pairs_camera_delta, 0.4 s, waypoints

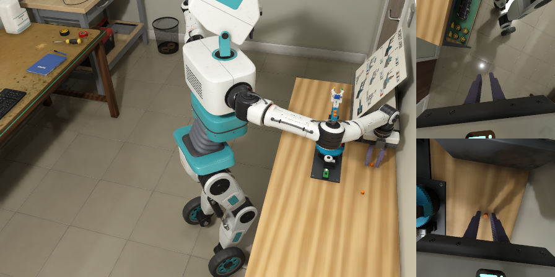R 680 101 1710, 4 74 67, 96 17 -24, 30. L 207 -531 2149, 4 74 67, -97 19 -16, 23. Base. Camera 2110, -4 -74 -67

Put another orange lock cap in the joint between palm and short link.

R: position x=+2 y=+1 z=+1 rotation rx=+0.0 ry=+0.1 rz=-0.1 grip=-30 | L: rotation rx=+0.2 ry=-0.4 rz=-0.6 | base forward=+0 left=+0 turn_left=+0.0
